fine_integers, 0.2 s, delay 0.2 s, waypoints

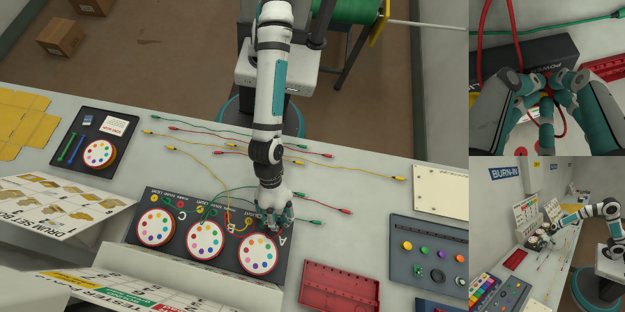R 688 174 69, 53 29 -80, 65 46 60, 17, tips 0 -16 146, 15 -5 146, 10 13 147, -10 13 147, -15 -5 146. Base. Camera 808 116 819, -37 -15 -92, -24 97 -6
68807,17444,6904,12679,23700,7629,1710,0,-1599,14619,1541,-476,14633,1020,1337,14673,-1027,1337,14676,-1548,-492,14641,0,0,0

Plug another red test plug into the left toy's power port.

68581,17209,6538,13038,24394,6681,310,0,-1606,14619,1477,-494,14660,-610,1031,13983,569,1038,13996,-1483,-524,14673,-1,-28,-2
